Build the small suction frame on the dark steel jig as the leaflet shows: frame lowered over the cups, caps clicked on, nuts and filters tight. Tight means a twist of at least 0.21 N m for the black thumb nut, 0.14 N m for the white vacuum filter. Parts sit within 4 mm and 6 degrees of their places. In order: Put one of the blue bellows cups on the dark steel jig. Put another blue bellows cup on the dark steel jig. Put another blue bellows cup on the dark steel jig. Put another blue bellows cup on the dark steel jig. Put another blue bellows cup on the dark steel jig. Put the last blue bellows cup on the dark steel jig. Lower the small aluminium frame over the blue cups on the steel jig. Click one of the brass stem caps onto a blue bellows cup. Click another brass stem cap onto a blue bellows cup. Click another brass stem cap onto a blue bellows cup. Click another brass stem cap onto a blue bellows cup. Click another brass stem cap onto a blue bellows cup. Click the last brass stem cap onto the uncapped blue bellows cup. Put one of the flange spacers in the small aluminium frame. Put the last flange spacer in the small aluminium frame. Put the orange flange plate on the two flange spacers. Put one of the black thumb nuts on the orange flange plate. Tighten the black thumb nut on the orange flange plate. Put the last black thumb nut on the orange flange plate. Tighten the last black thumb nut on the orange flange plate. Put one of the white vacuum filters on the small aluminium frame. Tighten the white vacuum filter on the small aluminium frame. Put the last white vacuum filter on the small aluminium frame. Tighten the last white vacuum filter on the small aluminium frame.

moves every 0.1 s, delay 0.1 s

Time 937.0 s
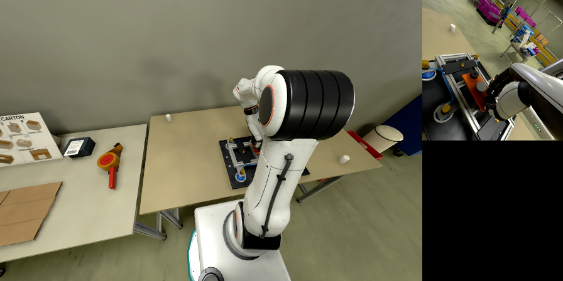C551 R562647366501600500560500420024t521542676i534586678m509589678r486557594l470556584e535536299

R501500500500546500500t501511497m499495498r500500496l501501496
R501501500500548501500t501511497i499495498r500500496l501501496
R501500500500547501500m500495498r500500496
R501500499501547501500r500501496l500501497
R500500499501547501500t502509498m500494498r500501496l500501497
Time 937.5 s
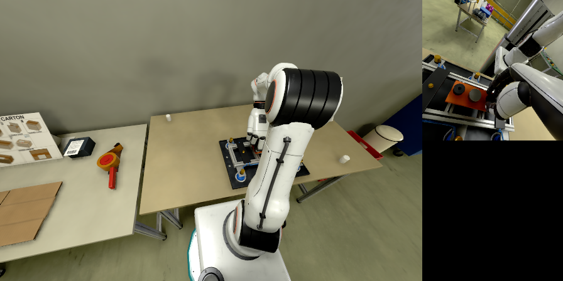C551 R562648366501600499487499401021t521545676i534586677m508588678r486557588l470557579e542540308

R501500499501545501500t501507499i499496499m500496499l500500498
R501500500501530501500t500502500i500499500m500499500r500499501l501499501
R500500500501510501500t499500500i500501500m500501500r500499503l500499502
R500500500501483501500t500499500i500501500m500501500
R499500499501462500500t500498500i500502500m500502500
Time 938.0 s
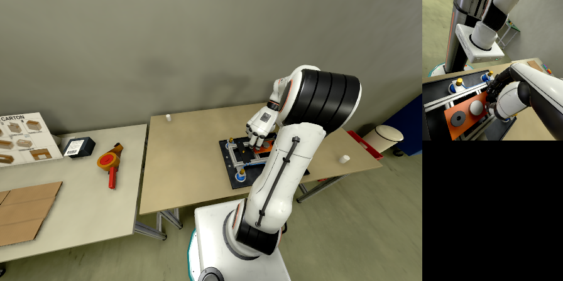C551 R562648366500600499435499424023t521544676i534588678m509589678r486557587l469557578e547540308

R498500499501453499500t500497500i500502500m500502500l501500500
R499500499500450499500t500496500i500504500m500504500
R499500499499450499500i500503500
R499500499499451499500i500504500m500503500r500500503l500500502
R499499499499451499500t501499500l501498504
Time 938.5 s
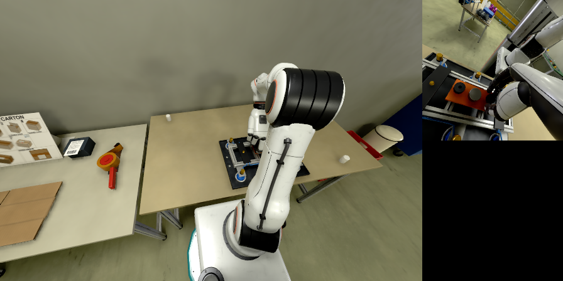C551 R562648366500600501517501401032t521540676i534592678m509594678r486557587l470557578e538538304

R499498499500454499500t501499500m500501500r500500503
R499498499500471499500i500501500r500500503l501499503
Rt500499500r500500503l500500502
R500500500l500500502
R500500500500500500500t500502500i500498500m500497500l500501502
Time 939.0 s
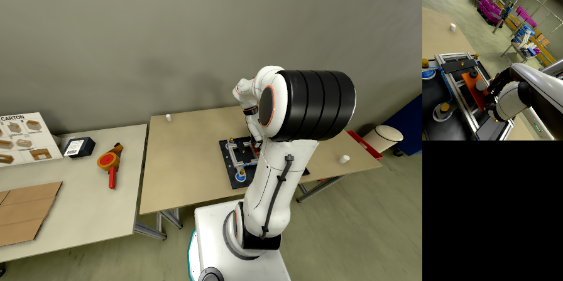C551 R562648365500600500565500424035t521539676i534595678m509595678r486557593l470555583e534535296

Rt500504500i500496500m500495500
Ri500496500m500495500
Rt500503500i500496500m500495500
Rt500503500i500496500m500495500
Rt500503500i500496500m500495500
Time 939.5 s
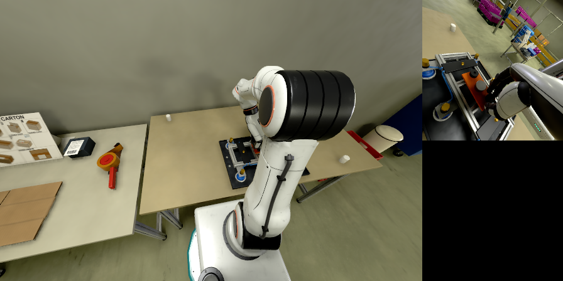C551 R561648365500600500565500424025t522543676i534590678m509589678r486557593l470556585e534535296

R501499500500503500500t500499500i499500500m500499499
R501500500500520500500t500504499i499498499m500498498r500501499l500500499
R501500500500538500500t501509498i499496499m500496498r500500496l500500496
R501500501500546500500t502512497i499495499m500495498r500500496l501501496
R501500500500548500500m500495498r500500496l501501496
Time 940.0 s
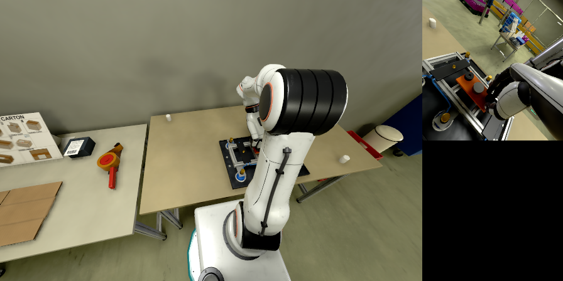C551 R562648366501600500532500405022t520544676i534588678m509587678r486557591l470556582e538538305

R502500500500548501500t502511497i499494498m500493498r500500496l501501496
R502500500500548501500r500500496
R502500499501547501500r500501496l500501497
R502499499501544501500t502508498i499496499m500495498
R501499499501530501500t501503500i500499500m500498500r500500501l500500501
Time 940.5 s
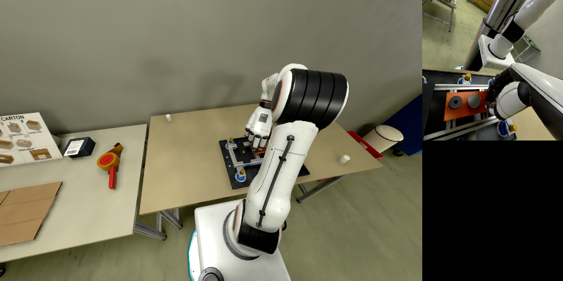C551 R562648366501600499445500416021t520545676i534588678m509587678r486557585l470558577e547540308

R501499499501509501500t500499500i500501500m500501500
R501499499501483500500t500499500i500501500m500501500r500499502
R500499499501462500500t500498500i500502500m500502500r500500501
R499500499501454500500t500498500i500502500m500502500
R499500499500452499500t500495500i500505500m500506500r500500501l501499501
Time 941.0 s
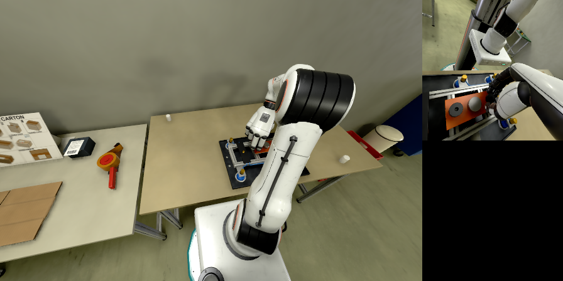C551 R562648366500600500462500407026t520543676i534590678m509590678r487557587l470557578e544540308

R500499499499452499500t501496500m500507499r500500503l500500502
R499499499499452499500m500504499l500500502
R499500499500453499500t501499500m500501500r499500503l500500502
R499499499500455499500t500503500i500497500m500497500r499500505l501498505
R499499499500471499500t500504500i500495500m500496500
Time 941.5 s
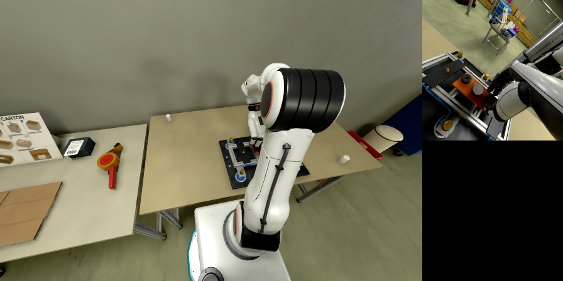C551 R562648366499600501542501409035t521539676i534595678m509596678r486557590l469557581e537536301

R499499499500488499500i500495500m500495500
Rt500503500i500495500m500496500
Rt500503500i500495500m500495500
Rt500503500i500494500m500495500
Rt500499500i500498499m499500500
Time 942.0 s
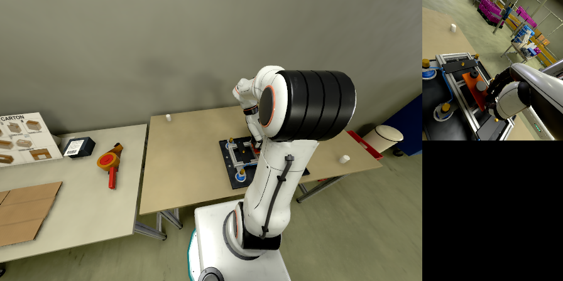C551 R562648366500600500565500424024t521543677i534588679m509589678r486557594l470555585e534535296

Rt500504499i499497499m500499499r500501499l500500499
Rt501509497i499496498m500497498r500500496l500500496
R500500500500503500500t501509498l501500496
R501500499500520500500r500500496l501501496
R501500499500538500500i499495499m500496499r500500496l501501496
R501500500500546500500t501509498i499495499r500500496
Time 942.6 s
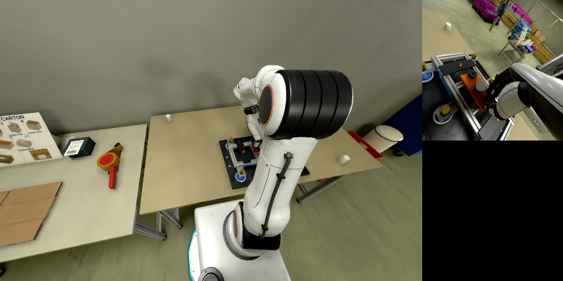C551 R562648366501600501548500412022t521544676i534587678m509588677r486557589l470556580e537537302

R501500500500548501500t502510498i499494499m500495499r500501496l501501497
R501500499500548501500t502511497i499493498m500495498r500501496l500501497
R501500499500547501500m499494498r500501496l500501497
R501501499501548501500r500501496l500501497
R501501500501544501500t502508498i499495498m500496498r500501498
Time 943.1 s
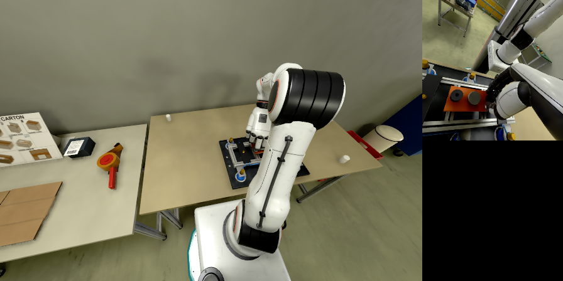C551 R562648366501600499469500405021t521545676i535586678m509588678r486557583l470557575e544540309

R501500500501529501500t500502500i499498500m501499500r500500501l500500501
R501499500501509501500t500499500i500501500m501501500r500499502
R500499499501483501500t500498500m500501500
R500500499501461500500t500498500i500501500m500501500r500500501
R499500500501452500500t500497500i500502500m500502500
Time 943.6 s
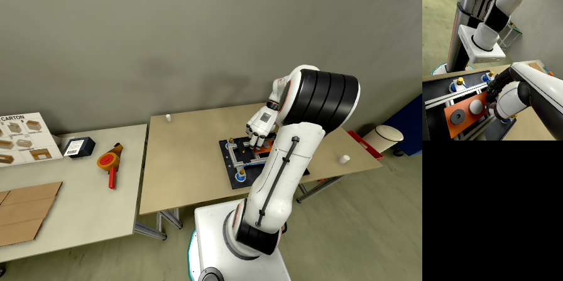C551 R562648366500600500446500416025t521543676i535588678m509590678r487557583l469558575e546540308

R499499499500451499500t500495500i500507500m500505500r500500502l501499502
R500499499500451499500i499508499m500505499r499501505l500500504
R499499499499450499500i499505500m500503500r499500506l500500504
R499500499499450499500i499501500r500500506l500500504
R499500499500455499500r500500503
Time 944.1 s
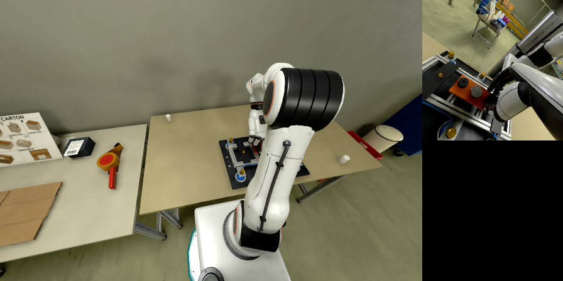C551 R562648366499600501527501404036t521538676i534596678m509595677r486558588l469557579e538538304

R499499499500472499500r500500503l500500502
Rl500500502
Rr500500502
Rt501501501i500497500m500497500l501498502
Rt501503501i500494500m500495500
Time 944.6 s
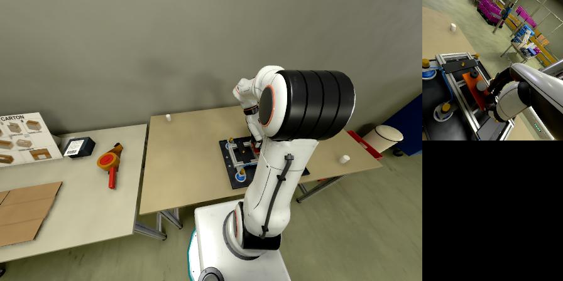C551 R562648366500600500565500424036t521538676i534596678m509596678r486557593l469557583e535535296

Rt501504500m500495500l501499501
Rt500506500i500494500m500495500
Rt500505500i500494500m500495500
Rt500504500i500494500m500494500
Rt500502499i500498499m500498499
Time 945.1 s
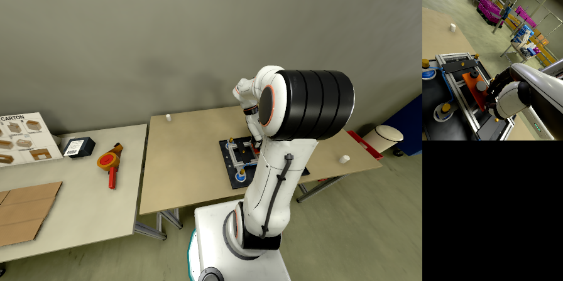C551 R562648366500600500565500424024t521543677i534588679m509589678r486557594l470555584e535535297

Rt500507498i499497498m499497498r500500498l500500499
Rt501512497i499495498m499495497r500500496l501500496
Rt501513496i499494498r500500496
R500499500500503500500t501512497m500494498r500500496l501501496
R500500500500520500500i499493498r500500496l501501496
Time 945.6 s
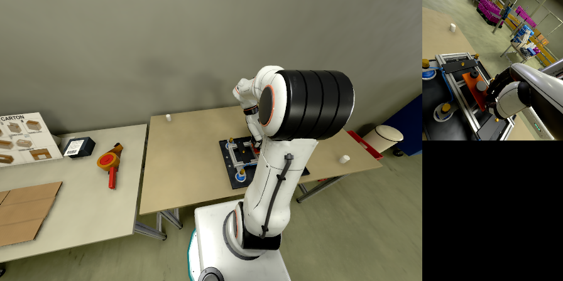C551 R562648366500600500563500423021t521545676i534587678m509588678r486557589l470556580e535535297

R501500500500538500500m500493498r500500496
R501499500500546500500r500501496l500501497
R501499500500547500500r500501496l500501497
R501500499501547501500
R501500499501547501500t502511497r499501496l500501497
